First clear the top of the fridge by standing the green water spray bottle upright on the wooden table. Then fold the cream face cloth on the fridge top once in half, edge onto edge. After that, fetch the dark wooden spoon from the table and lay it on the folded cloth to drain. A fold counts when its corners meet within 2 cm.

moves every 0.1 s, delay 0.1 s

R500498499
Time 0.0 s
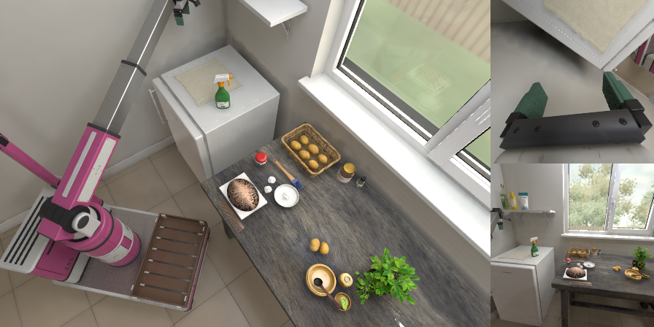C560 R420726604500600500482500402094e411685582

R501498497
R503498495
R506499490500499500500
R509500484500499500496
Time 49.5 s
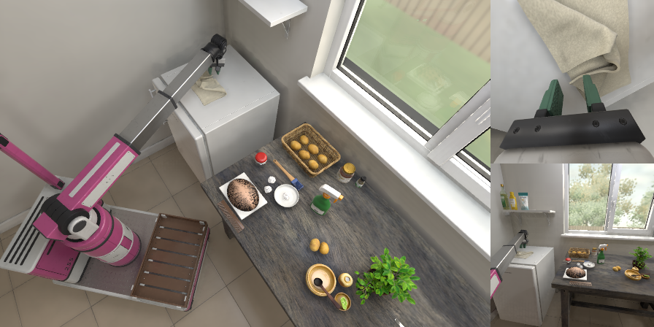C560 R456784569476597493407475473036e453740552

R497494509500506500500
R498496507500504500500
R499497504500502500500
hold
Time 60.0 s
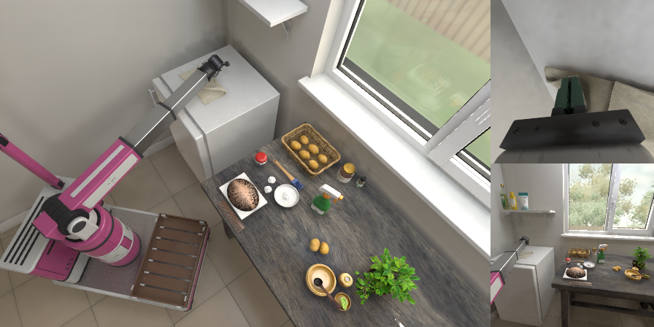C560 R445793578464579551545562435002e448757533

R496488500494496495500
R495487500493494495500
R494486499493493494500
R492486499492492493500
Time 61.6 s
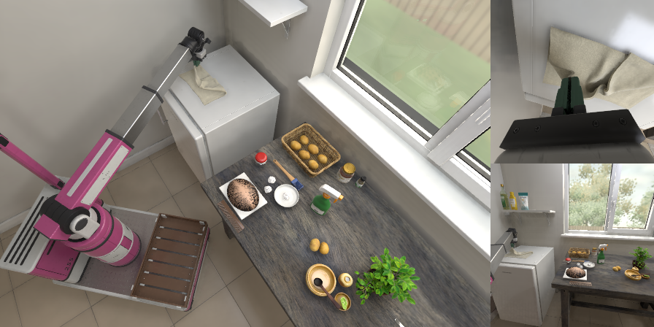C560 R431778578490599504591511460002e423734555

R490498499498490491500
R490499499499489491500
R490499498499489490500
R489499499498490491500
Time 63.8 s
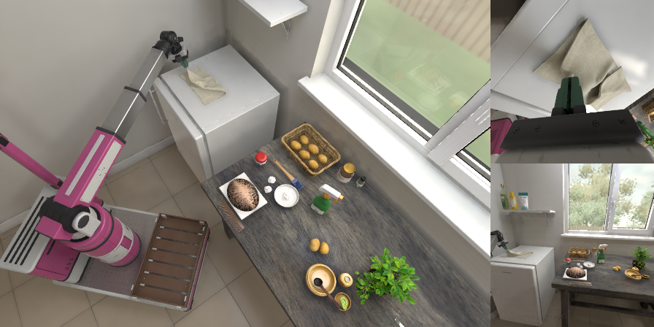C560 R416781577531595503595469509002e392739553

R497500498501495498500
R495501498501493497500
R494502498501491496500
R494502498501489495500
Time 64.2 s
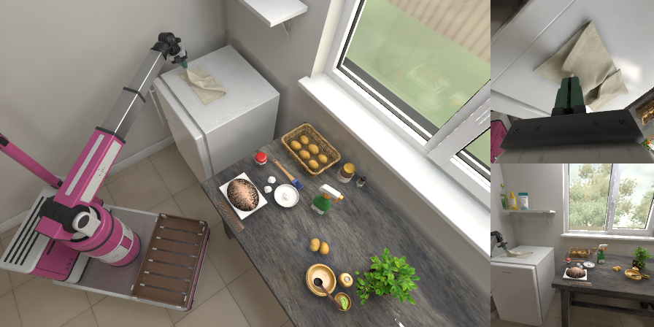C560 R414782577534594507592465518002e388741550

R493502497501489495500
R493503497502489495500
R493503497502488496500
R494504497502488496500
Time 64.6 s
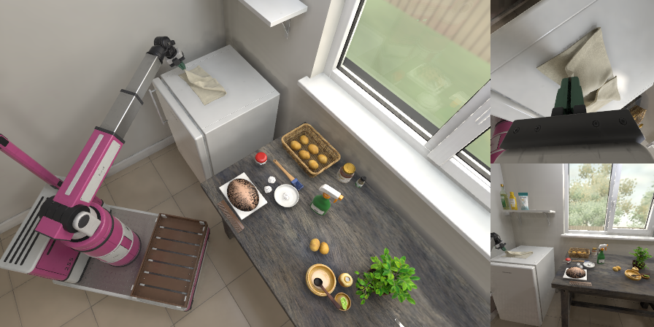C560 R411784576539591515585458532002e383744545

R494504497502488496500
R494504497502488496500
R494504497502488497500
R494504497502488497500
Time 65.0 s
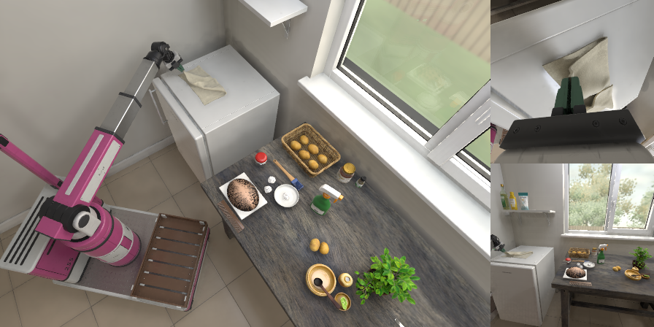C560 R408786575541588525575452546002e380748539

R494504497503488497500
R494505496503489497500
R494505496503489497500
R494505497502489497500
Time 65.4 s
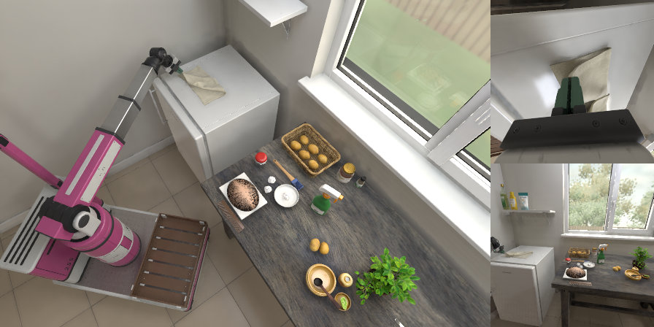C560 R406789574540585535564447556002e377752533

R495505497502489498500
R496504497502491499500
R498502497502494499500
R499501498501496499500
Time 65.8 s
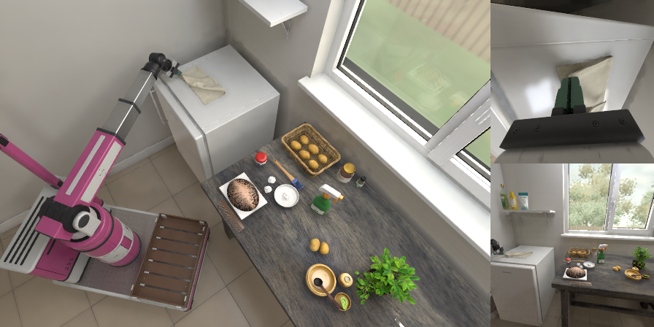C560 R403792573536583543554444563002e377755529

R500500498501497499500
hold
R500498499
hold
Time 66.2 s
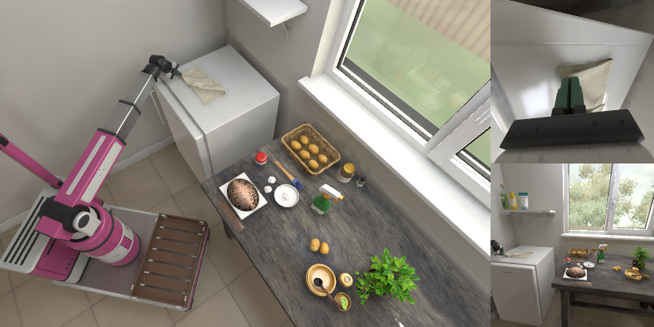C560 R403792573536582545551442564002e377756528

hold
R500499499
R499501500500501500500
R499502501500502500500
R498503501500503500500
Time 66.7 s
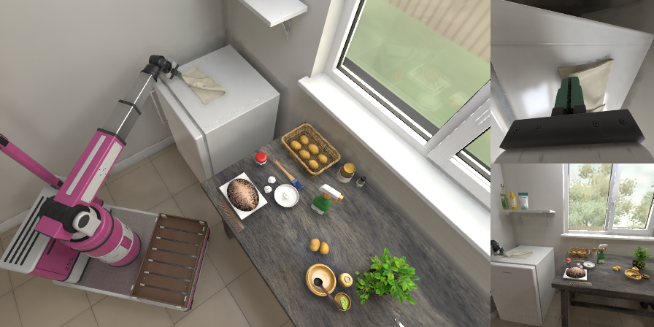C560 R403793574536582545552442563002e376756528

R498504501500503500500
R498504501500503500500
R498504501500503500500
R498504501500503500500
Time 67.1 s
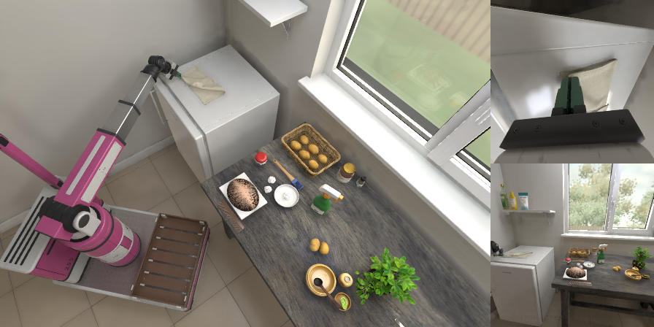C560 R402795574538582543555443561002e375759530

R498503500
R499501500500501500500
hold
R500499499
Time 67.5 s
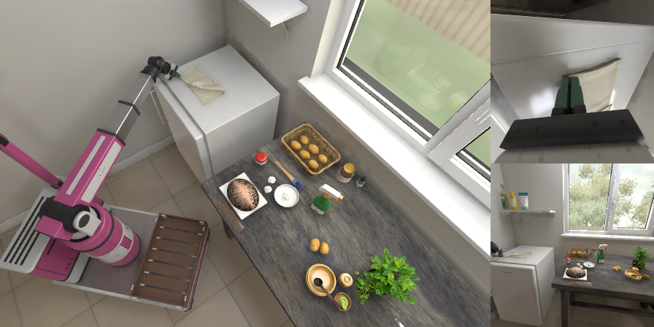C560 R401797575539582542556443559002e374760531

hold
hold
R500497499500500500514
hold
R500496499
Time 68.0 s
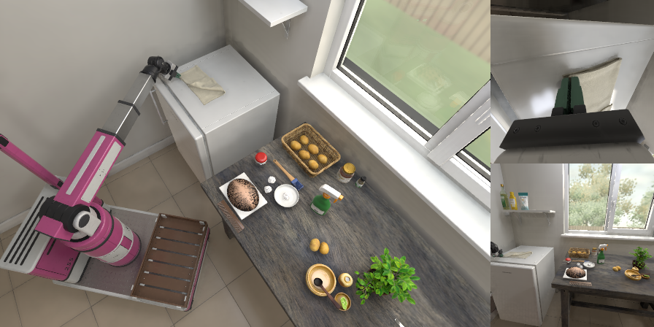C560 R401797575540582541556443559005e373759531

R500496499
hold
hold
R499498498
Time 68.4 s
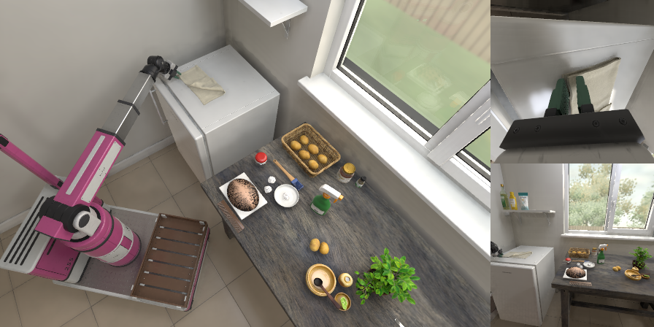C560 R401796575540582541556443560016e373759531

R498498496
R496497494
R494495493
R493493492
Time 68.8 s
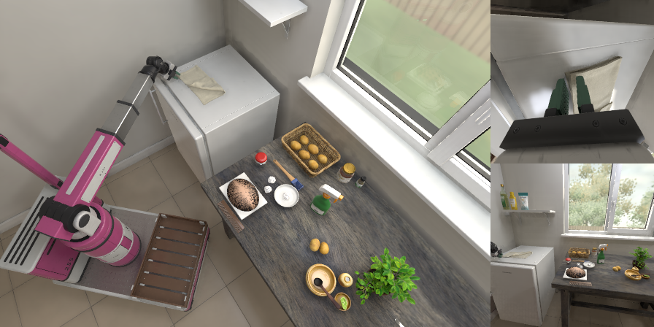C560 R399796573540582542556443559016e372758529

R494491490500501501503
R497488490499502502500
R500486492497503503505
R501486493496504504500
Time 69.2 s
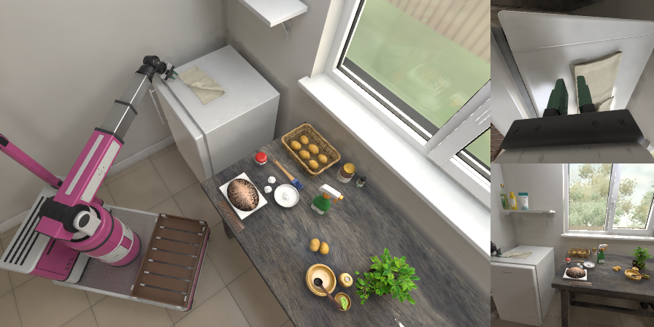C560 R397792570539583540559444559021e370756527

R502487494496505505500
R503487494496506505500
R504486495496506505500
R505487497496505504500
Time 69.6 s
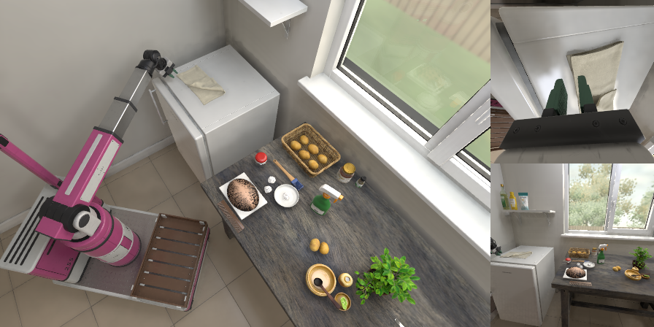C560 R398787567536588531567453557021e372749528

R505489498496504504505
R503492498497503503500
R502494498
R501497498500501501497
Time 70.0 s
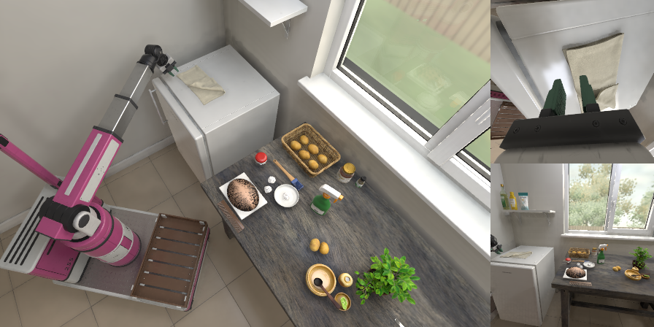C560 R400783567533591525572459556026e375743531

R501498499
R501498499500500500500
hold
hold
hold
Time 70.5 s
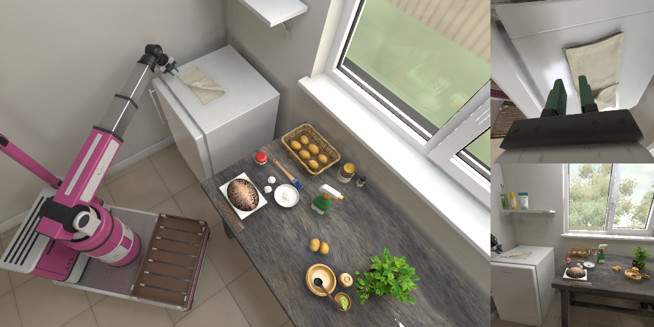C560 R400783566532591525573459555023e376743531

R501498499
R503498499499500501504
R506497499499500502500
R509496499498500503500
R512495498497501503500
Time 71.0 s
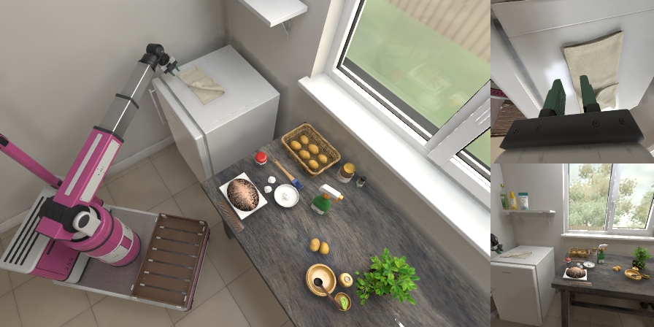C560 R401783566530592524573462556027e377743532

R515495499497501504500
R518495499496501506500
R521495500496501506500
R524495499495501507504
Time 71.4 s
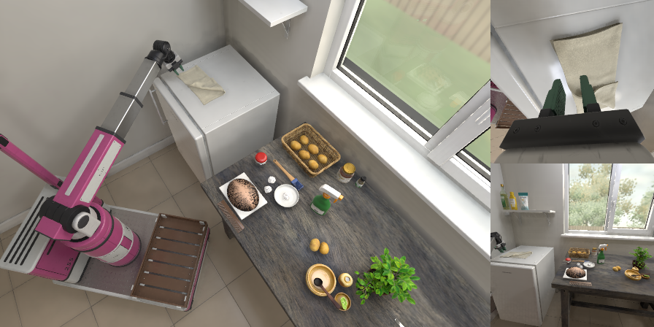C560 R410781566523596517577471557027e389739535

R524496498494501507500
R525496499495502507500
R526497499495502508500
R526497499494501508500
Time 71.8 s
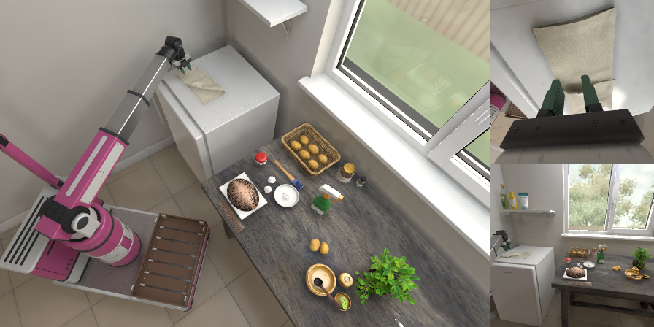C560 R419780566514599510581483557031e400737538

R526498499494501508500
R525498500495501507500
R525499499495501507505
R524500499495501507500
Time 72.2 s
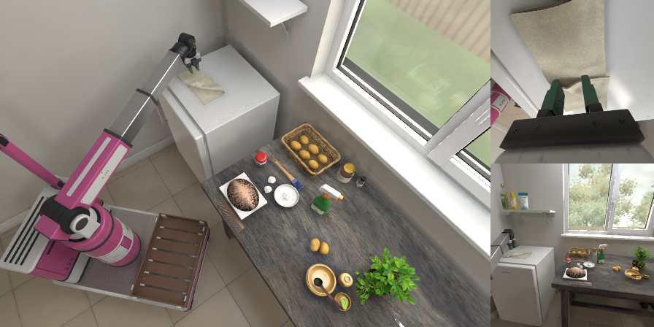C560 R432780566501600500583499556031e419736544

R524500499496501507503
R525501498496501507500
R525502498495501507500
R525504499495501507500
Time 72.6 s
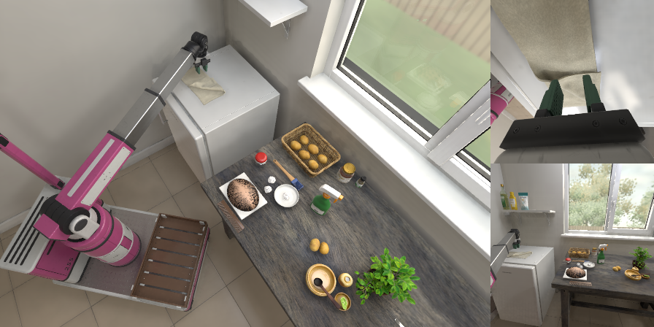C560 R441781566491599494583510555034e430737547

R524505499496501507503
R522508500495501507500
R519511500495501507500
R511515500496501506500
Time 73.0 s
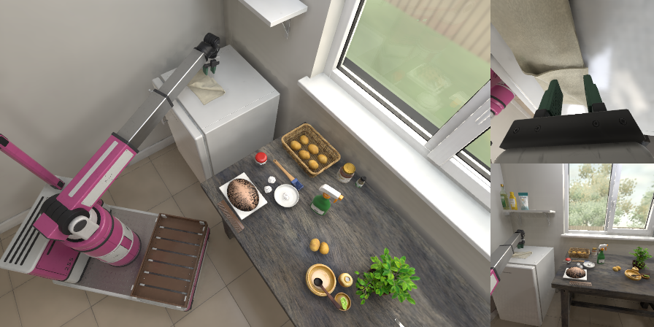C560 R451785566480597487582523552037e445740551

R504518498497500505500
R500519498498500503500
R500516499499500502500
R500512499
